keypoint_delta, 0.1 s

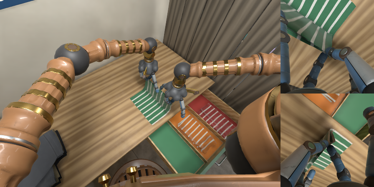R 197 765 434, 0 100 0, -88 0 -48, 0, tips 0 -9 180, 115 0 177, 1 11 180, -115 0 177. L 51 767 622, 0 100 1, -87 1 -49, 1, tips 0 7 179, 127 0 173, 0 -13 179, -115 0 177. Base. Head -15 57. Camera 1741, 0 84 54, 100 0 0

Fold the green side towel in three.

R498503499502500501502500501t500510494i500500500m499485492r500500499 L497502499506501504498500499t500491495i503500498m500513493r500500499 B500500500
